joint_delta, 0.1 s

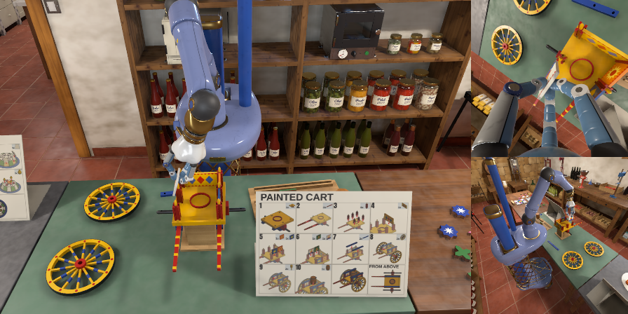R joints 17 24 26 102 -33 67 -65, 491 -58 281, -7 -35 -93, -1 94 -35, 1, tips 0 -13 146, 5 4 146, -6 4 146. Torso joints 595. Base. Camera 1283 94 937, -80 1 -60, 2 100 -2

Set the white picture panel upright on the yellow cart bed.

R496506498505492495504503t500516491i484489487m517489487 B500500500
